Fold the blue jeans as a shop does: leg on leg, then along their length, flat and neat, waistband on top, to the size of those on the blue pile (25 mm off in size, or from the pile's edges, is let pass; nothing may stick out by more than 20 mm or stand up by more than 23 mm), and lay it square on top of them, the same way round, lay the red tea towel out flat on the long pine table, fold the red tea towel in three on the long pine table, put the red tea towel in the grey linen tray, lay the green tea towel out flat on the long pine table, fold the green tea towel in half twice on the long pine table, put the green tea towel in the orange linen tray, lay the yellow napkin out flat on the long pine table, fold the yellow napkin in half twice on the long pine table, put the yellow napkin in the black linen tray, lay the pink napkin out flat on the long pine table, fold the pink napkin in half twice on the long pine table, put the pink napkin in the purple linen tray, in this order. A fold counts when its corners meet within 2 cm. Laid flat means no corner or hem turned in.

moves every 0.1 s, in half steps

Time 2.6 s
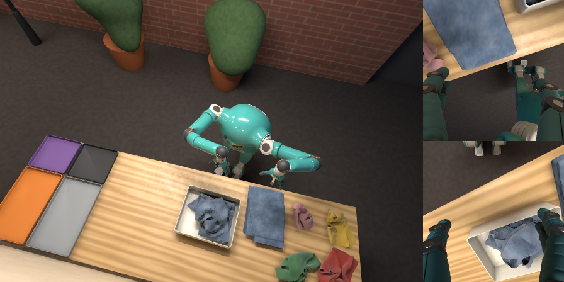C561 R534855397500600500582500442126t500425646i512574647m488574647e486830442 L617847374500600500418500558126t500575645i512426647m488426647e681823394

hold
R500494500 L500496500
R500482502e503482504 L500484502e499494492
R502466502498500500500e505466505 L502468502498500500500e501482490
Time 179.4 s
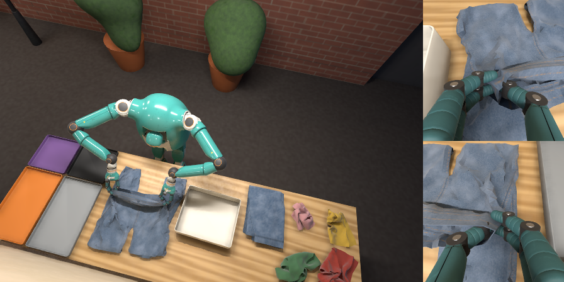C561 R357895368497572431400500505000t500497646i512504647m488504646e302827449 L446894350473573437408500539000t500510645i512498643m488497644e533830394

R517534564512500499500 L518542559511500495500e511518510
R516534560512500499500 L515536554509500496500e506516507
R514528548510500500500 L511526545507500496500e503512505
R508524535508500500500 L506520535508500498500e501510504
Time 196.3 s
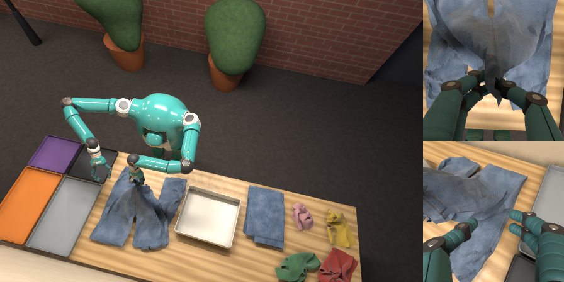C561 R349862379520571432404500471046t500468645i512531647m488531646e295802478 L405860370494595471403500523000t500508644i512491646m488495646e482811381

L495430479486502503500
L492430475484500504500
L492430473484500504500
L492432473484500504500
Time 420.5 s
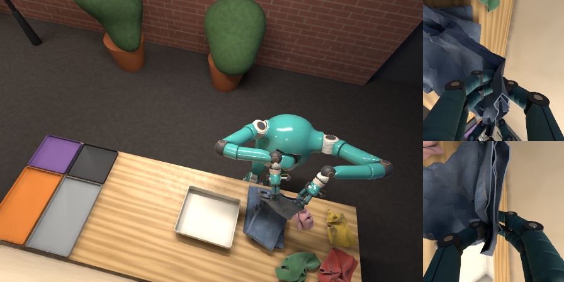C561 R609815340510569428483430431001t500489645i512507647m488507647e535795404 L643816332448566445484430431000t500512646i512494647m488496647e748775368

R504450542495500503500 L503452540494500499500
R504448536492500502500 L502450536494500501500
R503454530494500501500 L503458532494500501500
R501468522496500501500 L503470522496500501500
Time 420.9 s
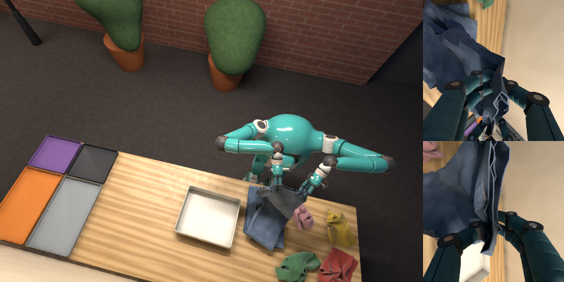C561 R610805348509566425484427434001t500489645i512507647m488507647e535789407 L644806340448563442485427434000t500512646i512494647m488496647e749771372

R502478516 L501478514496500501500
L501488506
L500496502
hold
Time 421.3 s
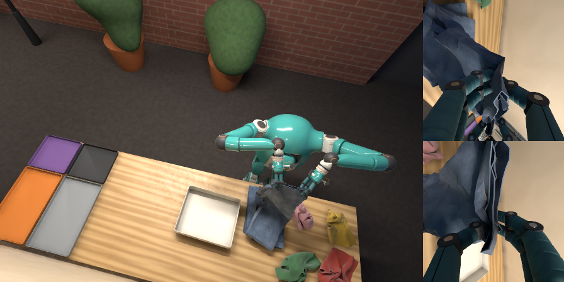C561 R610802350509565424484426435001t500489645i512507647m488507647e536788408 L644803342448562441485426435000t500512646i512494647m488496647e749770373

hold
hold
hold
hold
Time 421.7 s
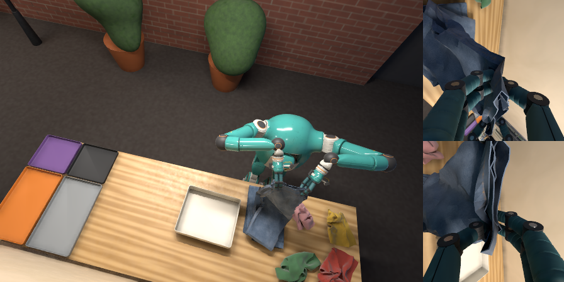C561 R610802350509565424484426435001t500489645i512507647m488507647e536788408 L644803342448562441485426435000t500512646i512494647m488496647e749770373

hold
hold
B493500500
B480500500
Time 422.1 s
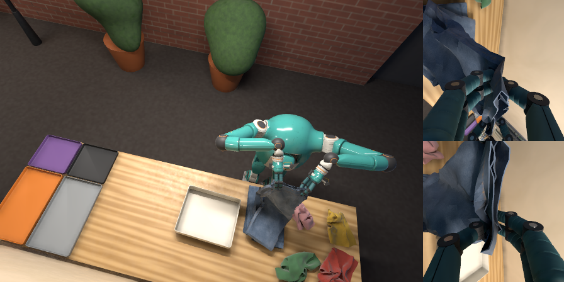C561 R610802350509565425484426434001t500489645i512507647m488507647e536788409 L644804342448562442485426435000t500512646i512494647m488496647e749770374

R502496508498500500500 B466500500
B454500500
B445499500
B441499499
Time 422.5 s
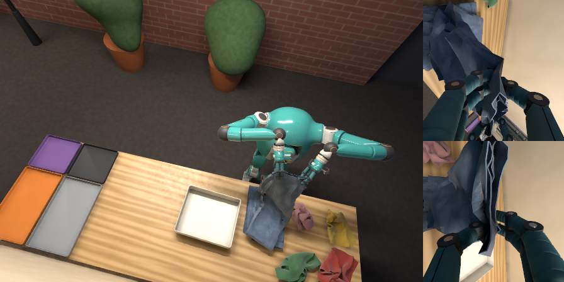C561 R615802369509565424484426435001t500489645i512507647m488507647e540788427 L648803361448562441485426435000t500512646i512494647m488496647e753770392

B441499499
B446500500
B455500500
B467500500
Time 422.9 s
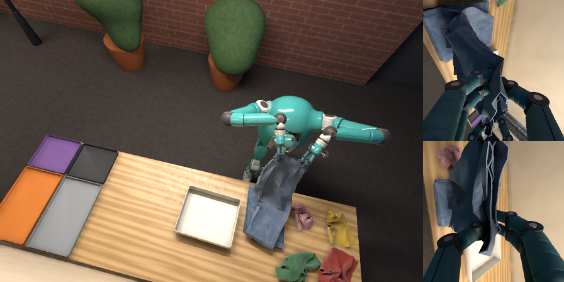C561 R620802393509564424484426435001t500489645i512507647m488507647e545788450 L653803385448562441485425435000t500512646i512494647m488496647e758770415

B481500500
hold
hold
hold
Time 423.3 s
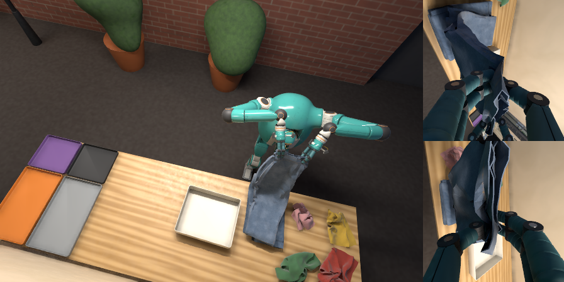C561 R621802397509565424484426435001t500489645i512507647m488507647e546788455 L654804388448562441485426435000t500512646i512494647m488496647e759770420

hold
hold
hold
hold
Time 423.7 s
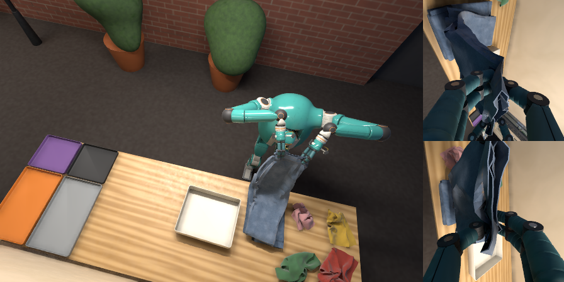C561 R621802397509565424484426435001t500489645i512507647m488507647e546788455 L654803389448562441485426435000t500512646i512494647m488496647e759770420

hold
hold
hold
hold
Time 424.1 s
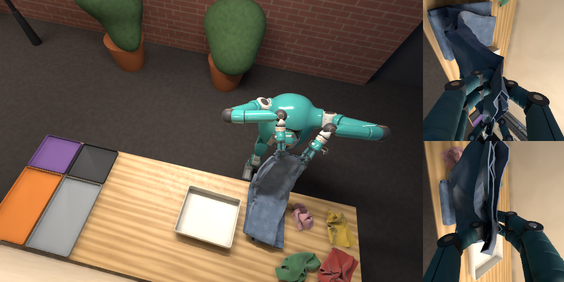C561 R621802397509565424484426435001t500489645i512507647m488507647e546788455 L654803388448562441485426435000t500512646i512494647m488496647e759770420

L500500500
hold
hold
hold
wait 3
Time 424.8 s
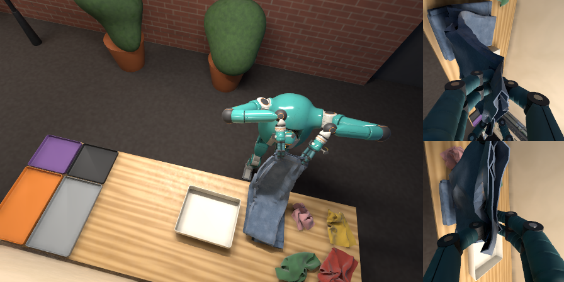C561 R621802397509565424484426435001t500489645i512507647m488507647e546788455 L654804388448562441485426435000t500512646i512494647m488496647e759770420

R499496502 L500496502
R499490504498500500500 L500492502498500500500
R501484504 L499486504496500501500
R501480506496500501500 L500482508496500501500
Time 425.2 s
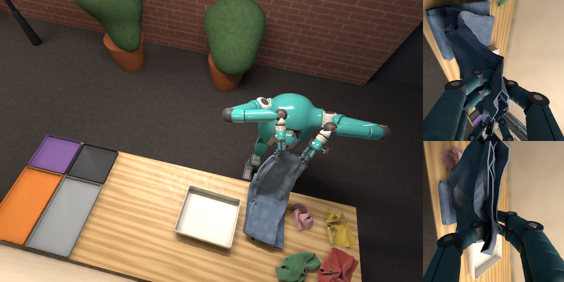C561 R621800397508564424484425436001t500489645i512507647m488507647e546787455 L654802389448561440485425436000t500512646i512494647m488496647e759769420

R501474506494500501500 L500476508496500501500
R501470506494500501500 L502472508494500501500
R499470506494498501500 L502470508494500501500
R500474508494498501500 L500470508494500501500
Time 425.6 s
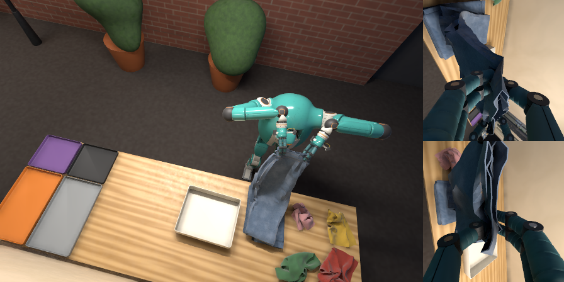C561 R621794398508561421485422439001t500489645i512507647m488507647e547785456 L654796390447558438486422439000t500512646i512494647m488496647e759768421

R498472511494500501500 L498470509494500501500
R498470511 L500470508494500501500
R498472511496500501500 L500470508494500501500
R500472508494500501500 L500472508494500501500
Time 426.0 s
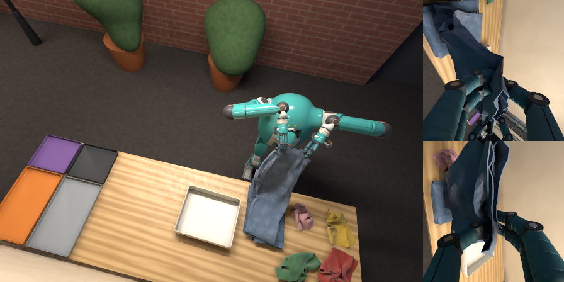C561 R620788400507558419486420441001t500489645i512507647m488507647e547782457 L654789392447555436486420442000t500512646i512494647m488496647e759766423

R499476506494500501500 L500474508
R499480504494500501500 L501478506496500501500
R499484504 L501484504496500501500
R499486504 L501488504
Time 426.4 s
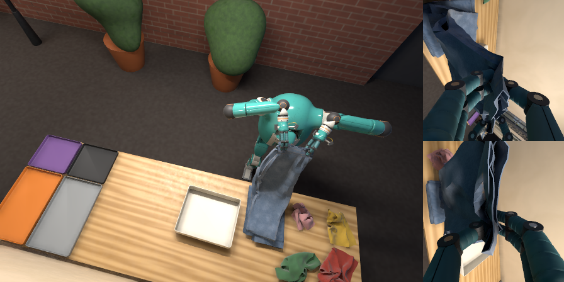C561 R620784401507556417486418444001t500489645i512507647m488507647e548781458 L654785393446553435487418444000t500512646i512494647m488496647e759765424

Le502494508
hold
hold
hold
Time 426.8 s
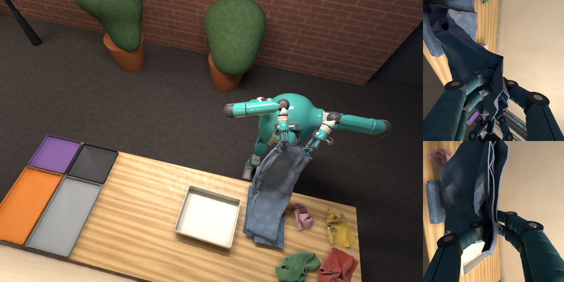C561 R620784401507556417486418444001t500489645i512507647m488507647e548780458 L654785393446553435487418444000t500512646i512494647m488496647e759764425

hold
hold
hold
hold
E500495
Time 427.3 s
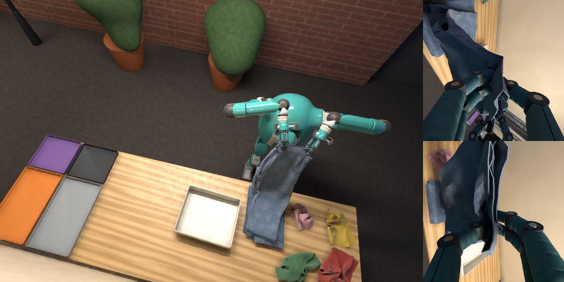C561 R620784401507556417486418444001t500489645i512507647m488507647e548780458 L654785393446553435487418444000t500512646i512494647m488496647e759764425

E500479
E500459
E500452
E500463
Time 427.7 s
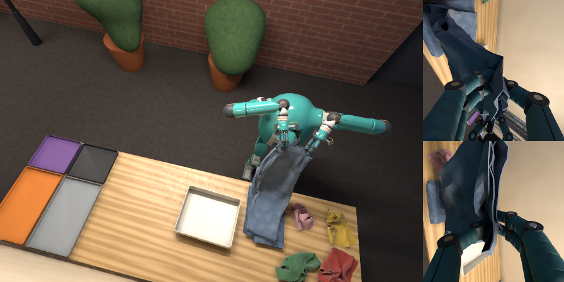C561 R620784401507556417486418444001t500489645i512507647m488507647e548780458 L654785393446553435487418444000t500512646i512494647m488496647e759764425

hold
hold
hold
hold
hold
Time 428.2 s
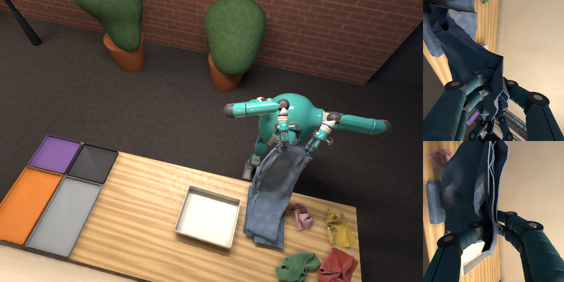C561 R620784401507556417486418444001t500489645i512507647m488507647e548780458 L654785393446553435487418444000t500512646i512494647m488496647e759764425

hold
R500502500 L500504500
R500508500 L500510500
R500516500502498500500 L500518498502500500500
R500522500504498499500 L500524498504500499500
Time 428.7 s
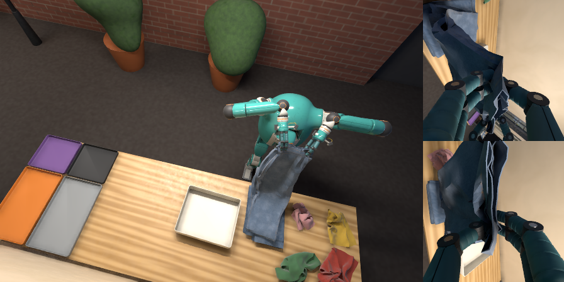C561 R620786401507556418487419443001t500489645i512507647m488507647e547781458 L654787393446554435487419444000t500512646i512494647m488496647e759765424

R498528499506500499500 L501532498506500499500
R497532497506500499500 L501536498506500499500
R497532497506500499500 L501534496506500499500
R498532499506500499500 L499534496506500499500
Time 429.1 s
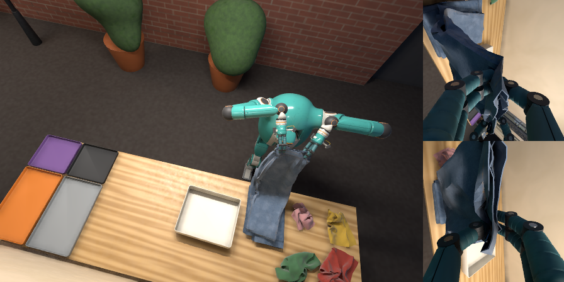C561 R620793400508560420486422440001t500489645i512507647m488507647e546784457 L654794392447557437486421440000t500512646i512494647m488496647e759767422

R500534498506500499500 L499534496506500499500
R500534498506500499500 L497536497506500499500
R500536498506500499500 L497536497506500499500e496504493
R500538498506500499500e492512502 L498536499506500499500
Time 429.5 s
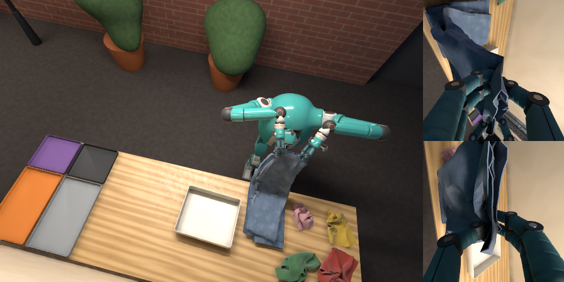C561 R620800399509563423485424436001t500489645i512507647m488507647e545788456 L653802392447560440485424437000t500512646i512494647m488496647e758769420

R500538498506500499500 L500536500506500499500
R502534500506500499500 L502534500506500499500
R500538498508500498500 L501540498508500498500
R500534498506500499500 L500536498506500499500
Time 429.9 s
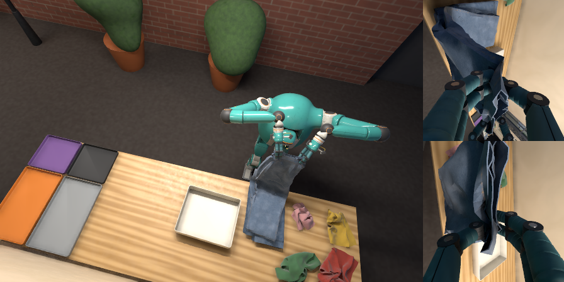C561 R620809399509567426484428433001t500489645i512507647m488507647e544791456 L653810391448564443484428433000t500512646i512494647m488495647e758770418

R500530498506500499500 L499532496506500499500
R500526500 L500528498
R498518500502498500500 L501522498504500499500
R498512500502500500500 L500516498
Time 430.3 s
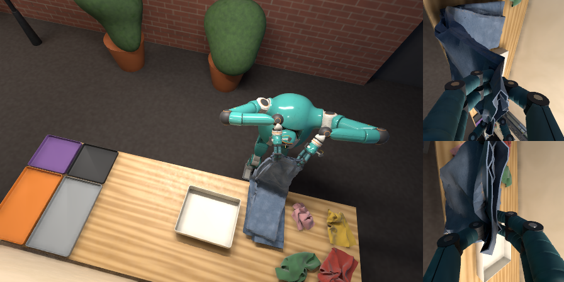C561 R620815399510569428484430430001t500489645i512507647m488507647e543793455 L653817391449566445484430430000t500512646i512494647m488495647e758773416

hold
R500500500 L500502500
hold
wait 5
B504500500
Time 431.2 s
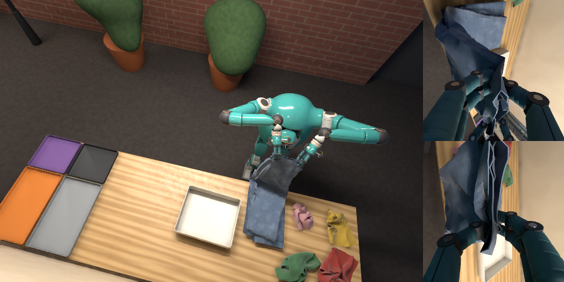C561 R619816398510569429483431430001t500489645i512507647m488507647e543794455 L653818391449566446484430430000t500512646i512494647m488495647e757773416

B514501500
B528502499
B541503499
B552504499
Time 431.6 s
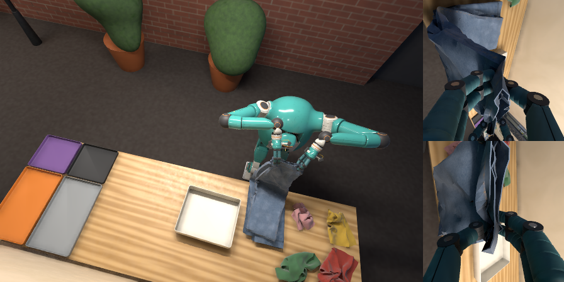C561 R618815389509569428483430430001t500489645i512507647m488507647e541794445 L651817381449566445484430430000t500512646i512494647m488495647e755773405

B558505499
B559505499
B556504499
B550504499
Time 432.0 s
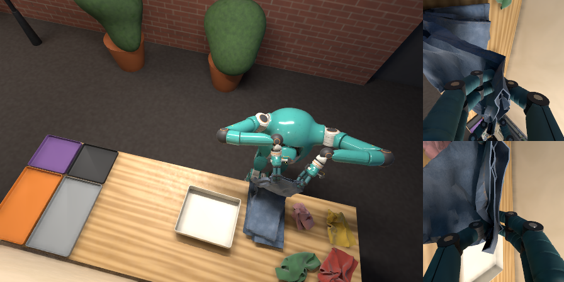C561 R614816363509570429483431430001t500489645i512507647m488507647e537794420 L647818355449567446483430430000t500512646i512494647m488495647e751773380

B540503499
B527502499
B512501499
hold
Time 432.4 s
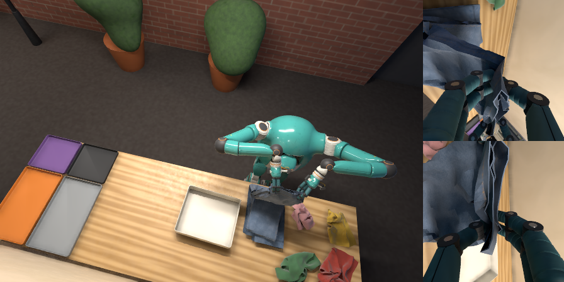C561 R611816349509570429483431430001t500489645i512507647m488507647e535794408 L645818341448567446483431430000t500512646i512494647m488495647e749773366

hold
hold
hold
hold
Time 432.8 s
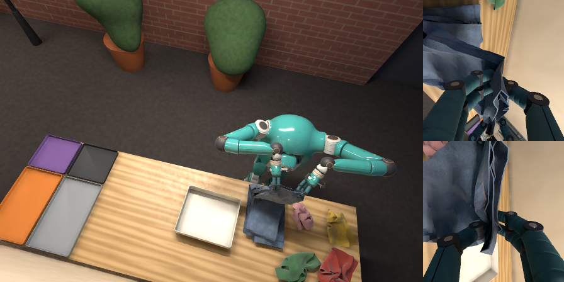C561 R611816351509569429483431430001t500489645i512507647m488507647e535794409 L645818343448566446483430430000t500512646i512494647m488495647e749773367

hold
hold
hold
hold
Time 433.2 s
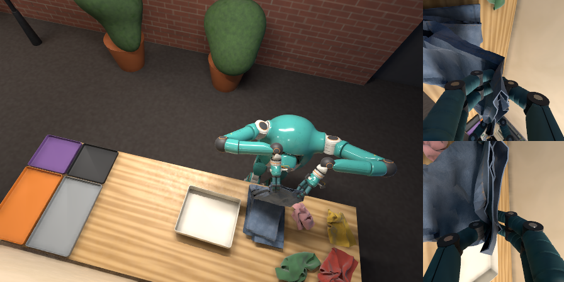C561 R611816351509569429483430430001t500489645i512507647m488507647e535794408 L645818343448566446483430430000t500512646i512494647m488495647e749773367

R500498500
hold
hold
hold
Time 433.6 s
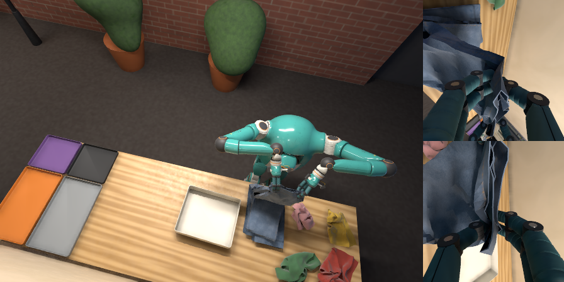C561 R611816351509569429483431430001t500489645i512507647m488507647e535793408 L645818343448566446483430430000t500512646i512494647m488495647e749773367

hold
hold
hold
hold
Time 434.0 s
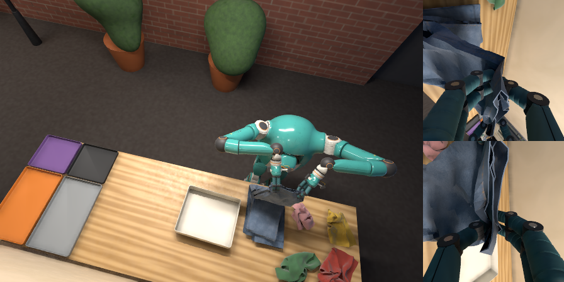C561 R611816351509569429483431430001t500489645i512507647m488507647e535794408 L645818343448566446483430430000t500512646i512494647m488495647e749773367

hold
hold
R499504496 L500504498
R500510492502500500500 L501508494502500500500
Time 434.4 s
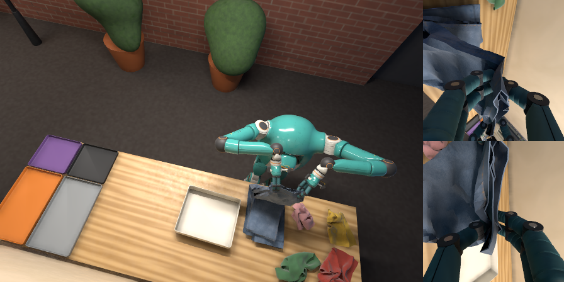C561 R611816351509569429483430430001t500489645i512507647m488507647e535794408 L645818343448566446483430430000t500512646i512494647m488495647e749773367

R499518486 L501516487
R499522480504500499500 L501520479504500499500
R498528474504500499500 L498526476504500499500
R499532471504500499500 L498532474504500499500
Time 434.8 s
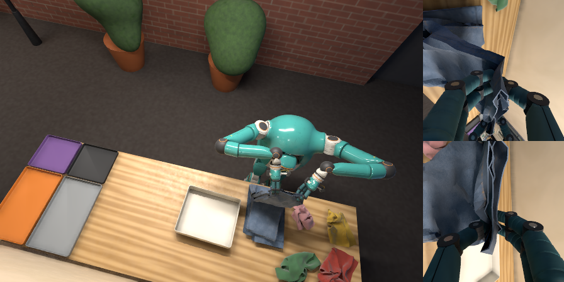C561 R611821346509571430482432428001t500489645i512507647m488507647e536797406 L645822339449568448483432428000t500512646i512494647m488495647e749776365

R497534472506498499500 L499534471504500499500
R497532472506498499500 L499534469506500499500
R497532472504500499500 L497534472506500499500
R499534471504500499500 L497534472504500499500
